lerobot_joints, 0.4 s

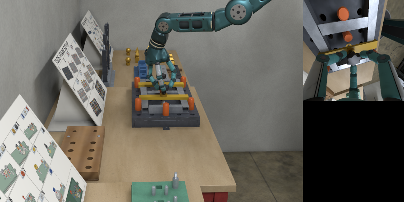R joints 17 41 43 -9 -63 -156, 568 -143 77, -23 18 -96, -76 59 29, 40, tips 0 -29 153, 24 14 152, -25 14 153. Torso joints 837. Base. Camera 678 1305 599, -4 -93 -37, -100 4 1
{"j1.pos": 16.5, "j2.pos": 41.2, "j3.pos": 43.3, "j4.pos": -8.9, "j5.pos": -63.2, "j6.pos": -156.0, "grip.pos": 27, "thumb_x.pos": 0.0, "thumb_y.pos": -28.6, "thumb_z.pos": 153.2, "index_x.pos": 24.3, "index_y.pos": 14.1, "index_z.pos": 152.2, "middle_x.pos": -25.0, "middle_y.pos": 14.5, "middle_z.pos": 152.8, "t1.pos": 837.0, "forward.pos": 0.0, "left.pos": 0.0, "turn_left.pos": 0.0}

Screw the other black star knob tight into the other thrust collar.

{"j1.pos": 16.5, "j2.pos": 40.8, "j3.pos": 44.2, "j4.pos": -21.7, "j5.pos": -76.7, "j6.pos": -109.4, "grip.pos": 15, "thumb_x.pos": 0.0, "thumb_y.pos": -19.6, "thumb_z.pos": 148.8, "index_x.pos": 14.8, "index_y.pos": 8.4, "index_z.pos": 147.8, "middle_x.pos": -13.6, "middle_y.pos": 7.9, "middle_z.pos": 147.6, "t1.pos": 837.0, "forward.pos": 0.0, "left.pos": 0.0, "turn_left.pos": 0.0}
